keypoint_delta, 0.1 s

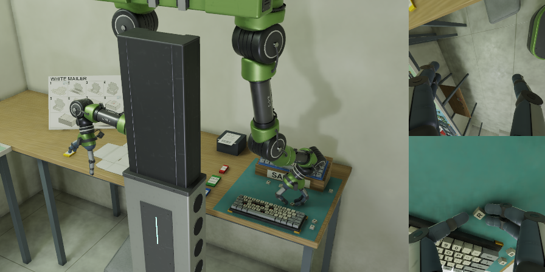R 363 1127 1525, 0 100 0, 100 0 2, 25, tips 0 -22 129, 12 21 131, -12 21 131. L -516 957 1604, -33 93 14, 67 33 -67, 126, tips 0 75 145, 12 -74 147, -12 -74 147. Base. Camera 1933, 0 47 89, 100 0 0

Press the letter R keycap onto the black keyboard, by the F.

R499503499507500501493500501t500503499i500497499m500497499 L500500500 B500500500
